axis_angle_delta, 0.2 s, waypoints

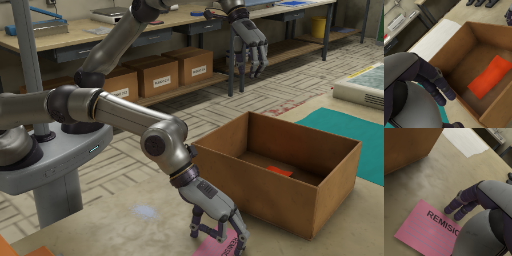R 793 -237 16, 3 -1 -100, 100 1 3, 93, tips 16 -4 137, 27 106 138, 5 106 138, -11 31 88. L 661 207 257, 4 -2 -100, -90 44 -5, 34, tips 17 -26 136, 25 -76 138, 6 -77 137, -11 -31 88. Camera 1109 -880 608, -46 78 -42, 86 51 0

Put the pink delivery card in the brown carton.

right position: 0.1 0.0 -0.1; rotation: 0.17 -0.94 -0.31 0.2; gripper: 8.6; thumb: 0.0 0.3 0.0; index: 0.0 -0.4 0.0; middle: 0.0 -0.4 0.0; ring: 0.0 0.0 0.0
left position: 0.0 0.0 0.0; gripper: 3.4; thumb: 0.0 0.1 0.0; index: 0.0 0.1 0.0; middle: 0.0 -0.1 0.0; ring: 0.0 0.0 0.0
